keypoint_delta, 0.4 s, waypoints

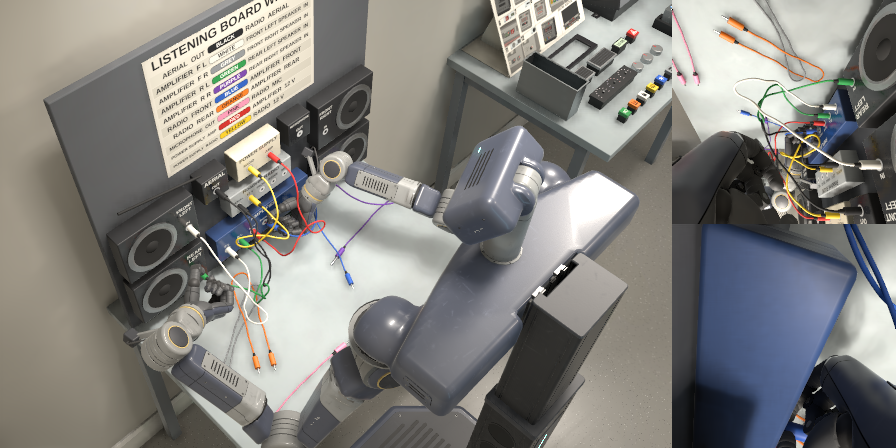R -143 1468 1144, -90 20 -39, 19 98 7, 0, tips 14 36 105, 18 57 109, 7 45 62, -10 43 55, -22 42 50. L -230 1241 853, 4 -13 99, -39 -91 -10, 12, tips 18 -28 106, 18 -67 108, 7 -44 74, -10 -40 66, -21 -39 59. Base. Camera 1571, 2 79 62, 100 -2 0

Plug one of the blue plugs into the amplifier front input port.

R492499500501502503499493502t505516491i504482488m500500500r500500501l501500500 L500500500501505501498497500t500500500i500500499m500500500r500500500l500500500 B500500500
